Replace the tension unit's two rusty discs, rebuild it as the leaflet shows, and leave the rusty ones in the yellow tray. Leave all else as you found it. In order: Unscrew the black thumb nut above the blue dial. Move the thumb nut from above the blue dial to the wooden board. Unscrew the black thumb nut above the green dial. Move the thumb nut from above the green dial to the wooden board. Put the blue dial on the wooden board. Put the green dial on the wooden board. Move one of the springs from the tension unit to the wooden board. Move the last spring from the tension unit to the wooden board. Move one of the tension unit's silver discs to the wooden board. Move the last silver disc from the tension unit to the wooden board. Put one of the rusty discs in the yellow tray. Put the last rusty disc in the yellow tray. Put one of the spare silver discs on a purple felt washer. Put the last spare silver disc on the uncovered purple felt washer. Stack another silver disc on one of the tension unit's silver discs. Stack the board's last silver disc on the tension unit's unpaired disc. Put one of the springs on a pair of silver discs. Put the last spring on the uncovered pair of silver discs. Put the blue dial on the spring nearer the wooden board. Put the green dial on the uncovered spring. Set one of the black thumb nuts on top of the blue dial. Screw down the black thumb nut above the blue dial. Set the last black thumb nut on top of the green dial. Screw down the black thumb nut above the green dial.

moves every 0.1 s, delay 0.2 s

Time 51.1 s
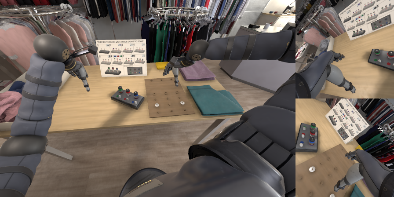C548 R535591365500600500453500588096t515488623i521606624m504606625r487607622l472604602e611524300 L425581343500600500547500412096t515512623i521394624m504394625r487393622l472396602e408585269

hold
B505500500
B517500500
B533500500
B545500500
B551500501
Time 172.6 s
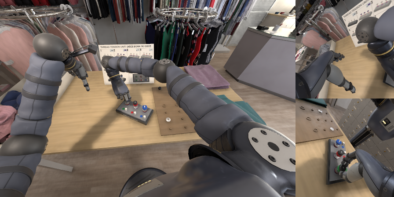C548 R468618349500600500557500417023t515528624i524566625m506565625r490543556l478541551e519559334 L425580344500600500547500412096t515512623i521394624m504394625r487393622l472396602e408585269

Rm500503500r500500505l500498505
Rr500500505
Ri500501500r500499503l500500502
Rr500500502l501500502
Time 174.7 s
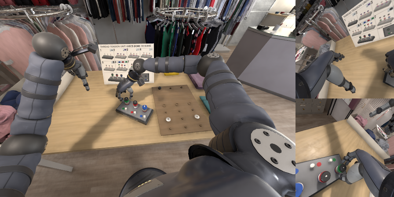C548 R468617350501600500402501480034t515522624i524571625m506571625r490540566l479539559e566554338 L425580343500600500547500412096t515512623i521394624m504394625r487393622l472396602e408585269

R500501499500530500500e502495499
R500500499500530500500e502512500
R500500500500533500500e499526502
R500499501500541500500e490527503 Le499498498
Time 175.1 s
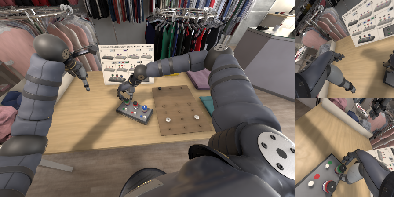C548 R468618349500600500404500528034t515522624i524571625m506571625r490540566l479539559e568548337 L425580344500600500547500412096t515512623i521394624m504394625r487393622l472396602e408585269

R499500501500546500500
R499501500501545500500
R498499500501540499500
R499500499500531499500
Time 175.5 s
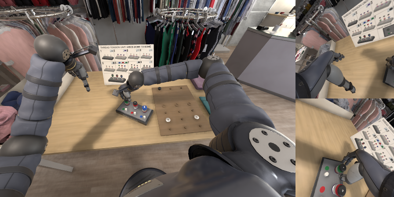C548 R468618349500600499436501577034t515522624i524571625m506571625r490540566l479539559e564558338 L425581344500600500547500412096t515512623i521394624m504394625r487393622l472396602e407585269

R500500500500521499500e480499502
R501501500500510499500
R500500500
R500500499500500500500
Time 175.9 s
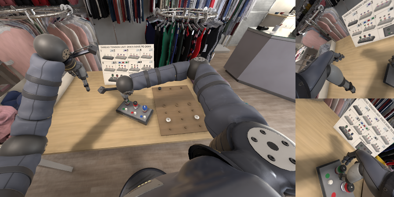C548 R468618349499600500478500598034t515522624i524571625m506571625r490540566l479539559e553559340 L425580344500600500547500412096t515512623i521394624m504394625r487393622l472396602e408585269

Rt500505500i500495500m500495500
R500500500t500505500i499498500m500498500
Rt500501500i500499500
Rt500503500i500498500m500499500
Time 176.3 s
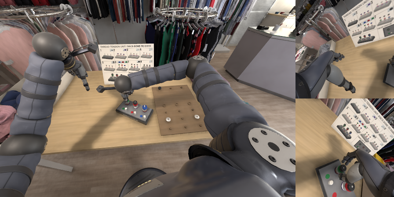C548 R468617349500600500481500598032t515523624i524570625m506570625r490540566l479539559e552559340 L425579344500600500547500412096t515512623i521394624m504394625r487393622l472396602e408584269

Rt501508498i500495499m500496499r500500498l500500498
Rt500504500i500495500m500496500r500500501l501500500
Rt500501500i499500500m500501500r500500501l500500501
Rt500506499i499499500m500499500r500500499l500501500
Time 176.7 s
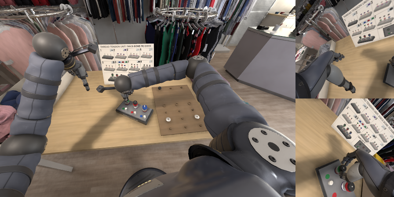C548 R468617349500600500481500598024t515528624i524567625m506567625r490540565l479539559e552559340 L425580344500600500547500412096t515512623i521394624m504394625r487393622l472396602e408584269

Rt501513496i499496498m500496498r500500497l500500497
Rt501516495i500493498m500493498r500500497l501500497
Rm500495498r500500497l501501497
Rt501515495i499494498m500494498r500500497l501501498
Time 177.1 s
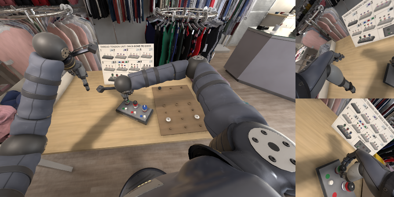C548 R468617349500600500481500598020t515530624i523564625m506565624r490540564l479539558e552559340 L425580344500600500547500412096t515512623i521394624m504394625r487393622l472396602e408585269

Rr500500497l500500498
R500499501r500500497l500500498
R500498501500498500500i499494499l500500498
R500498501500492500500r500501497l500501498
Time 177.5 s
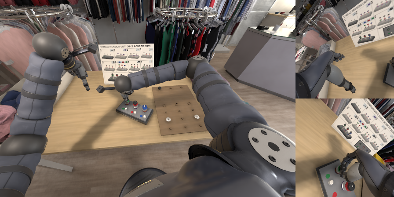C548 R468617349500600500481500598018t515531624i523563624m506564624r490540561l479540555e552559340 L425580344500600500547500412096t515512623i521394624m504394625r487393622l472396602e408584269

R500499501500484500500
R500499501500475500500
R500499501500468500500r500501499l500501499e527495497
R500499501500463501500e529492496
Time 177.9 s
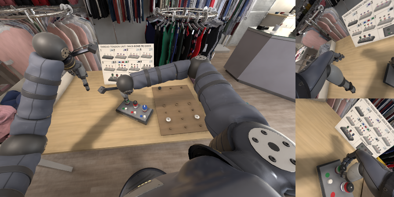C548 R468617349500600500468500595018t516531624i523563625m506564624r490541557l479541552e555559339 L425580344500600500547500412096t515512623i521394624m504394625r487393622l472396602e408584269

R500498500500460501500
R500498500500459500500r499501499
R500499500500460500500e513493497 Le500500499
R500499500500463501500e506493498 Le500500498
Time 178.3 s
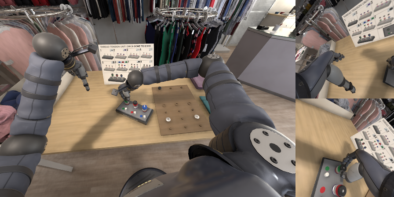C548 R468617349501600500424501565018t516531624i523563625m506564624r490542557l478542551e566556338 L425580344500600500547500412096t515512623i521394624m504394625r487393622l472396602e408585269

R500499500500466501500e502500500
R500499501500466501500e497508501
R500499501500465501500e491512502
R500499501500463500500e485513503
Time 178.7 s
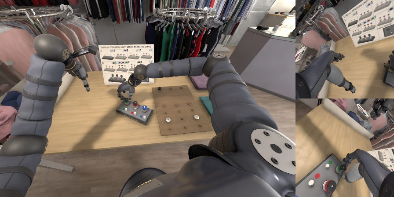C548 R468618349501600500401501514017t516531624i523563625m506564624r489542556l478542551e569556337 L425581344500600500547500412096t515512623i521394624m504394625r487393622l472396602e408585269

R500499500500461500500e478513504
R500499500500460500500e472512504
R499499500500459500500e465508504
R499499500500459500500t499514496e461504503
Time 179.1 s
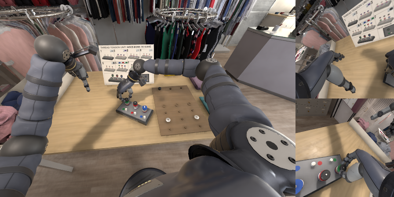C548 R468618349500600500409500460017t517531623i523563625m506564624r489542556l478542551e563561338 L425581344500600500547500412096t515512623i521394624m504394625r487393622l472396602e408585269

R499499500500459499500
R499499500501459499500
R500499499501459499500e457494497
R500499499501459499500e458491495
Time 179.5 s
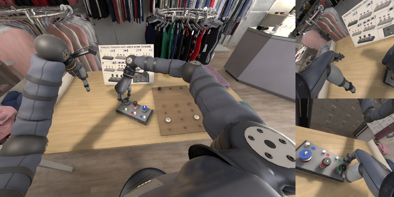C548 R468618350499600499449499414017t517531624i523563625m506564624r489542556l478542551e547564339 L425581344500600500547500412096t515512623i521394624m504394625r487393622l472396602e408585269

R499499499501459499500t498513496i500494498e458494493
R499499499501461499500e462496492
R500499499501463498500e469495491
R500499499501468498500e476495492
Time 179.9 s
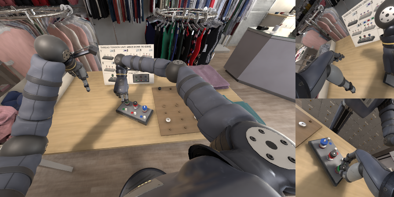C548 R468618350499600500508500400017t516531624i523563625m506564624r489542556l478542551e530562337 L425581343500600500547500412096t515512623i521394624m504394625r487393622l472396602e408585269

R500499499500476499500
R501499499500486499500
R501499499501494499500
hold
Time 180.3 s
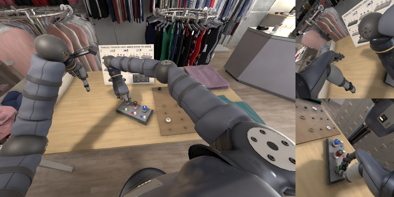C548 R468618350499600499552500415017t516531624i524563625m507564624r489542556l478542551e520561334 L425581344500600500547500412096t515512623i521394624m504394625r487393622l472396602e408585269

hold
Rt499507498i499497499m500498499
Rt500501500i500500501m500499500
Rt500499500i500502500m500501500
Rt500498500i500503500m500503500
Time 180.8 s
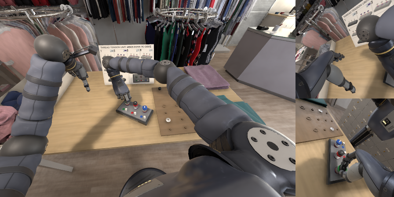C548 R468618349499600499556500417018t516531624i524563625m507564624r489542556l478542551e519561334 L425581344500600500547500412096t515512623i521394624m504394625r487393622l472396602e408585269

Rt500497500i500504500m500504500
Rt500495500i500505500m500505500r500499502l500499501
Rt499495500i500504500r501497503l500500503
Ri500503500m500502501r500499506l501498505
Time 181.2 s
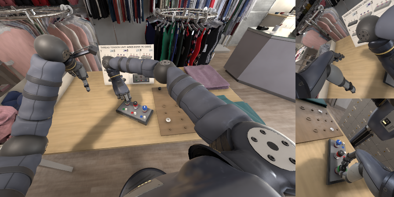C548 R468618349500600500556500417024t516528624i524566625m507567624r489542556l478542551e519561334 L425581344500600500547500412096t515512623i521394624m504394625r487393622l472396602e408585269

Rm500501501r500499504l500499503
Ri500501500r500500503l501498503
Rr500500502l501499503
R500501500r500500502
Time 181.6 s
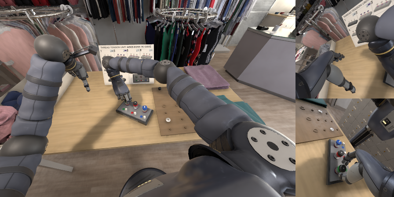C548 R468618349500600500556500417033t515523624i524570625m507571625r490540562l478540556e519561334 L425581344500600500547500412096t515512623i521394624m504394625r487393622l472396602e408585269

R500501500500504500500r500500502l500500502
R500501500500512500500r500500502
R500501500500523500500r500500502l500500501
R500500500500533500500e523503507
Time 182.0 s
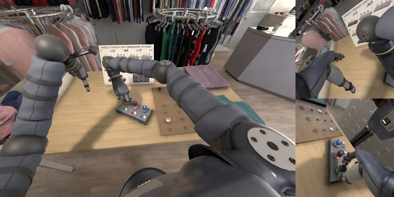C548 R468618349500600500554500416033t515523624i524571625m507571625r490540564l479539559e519561334 L425581344500600500547500412096t515512623i521394624m504394625r487393622l472396602e408585269

R501500500500541500500e534502509
R501499500500546500500e542502510
R500499500500548501500e549502508
R500499500500549501500e552502505
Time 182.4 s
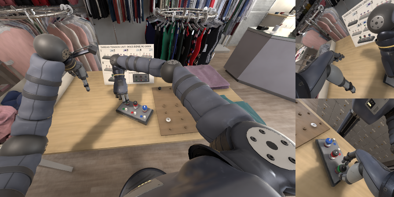C548 R468618349501600500510500401033t515523624i524571625m507571625r490540566l479539560e529562337 L425581344500600500547500412096t515512623i521394624m504394625r487393622l472396602e408585269

R501499499500549501500e552500502
R501500499500549501500e550496499
R501501499500549501500e545492497
R500499500500549501500e540486495
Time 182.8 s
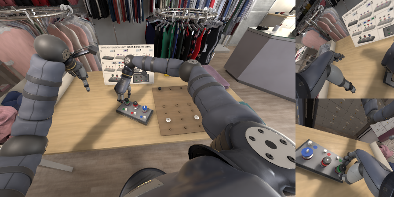C548 R468619349501600500440501420033t515523624i524571625m507571625r490540566l479539560e550563339 L425581344500600500547500412096t515512623i521394624m504394625r487393622l472396602e408586269

R500499500500545501500e528478495 Le500500500
R500499499500538501500e518476496
R500499499500533501500
R500499500500531500500
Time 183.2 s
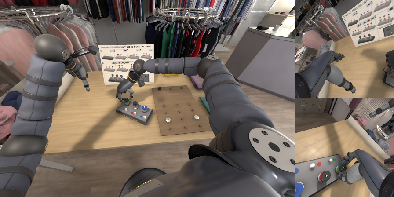C548 R468618349501600500402501480033t515523624i524571625m507571625r490540566l479539560e566556338 L425581344500600500547500412096t515512623i521394624m504394625r487393622l472396602e408585269

R500500499500531500500e500497500
R499501498500531500500e500515501
R499501500500535500500e498528501 Le500501501
R500501501500542500500e489527503 Le500502501
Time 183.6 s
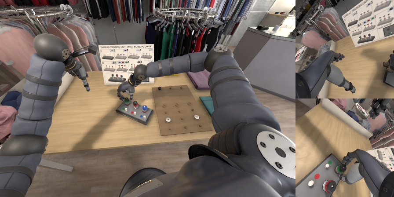C548 R468619349501600500404501528033t515523624i524571625m507571625r490540566l479539560e569551337 L425581344500600500547500412096t515512623i521394624m504394625r487393622l472396602e408586269

R500499501501546500500
R499498500501545500500
R499499499501539500500
R500500500500530499500
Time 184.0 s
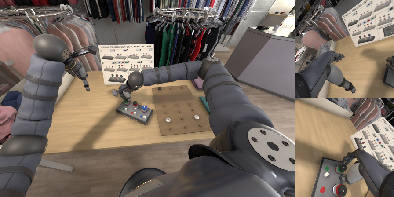C548 R468619349500600499437500578033t515523624i524571625m507571625r490540566l479539560e564560338 L425581343500600500547500412096t515512623i521394624m504394625r487393622l472396602e408585269

R500500501500520499500
R500500500500509499500
hold
hold
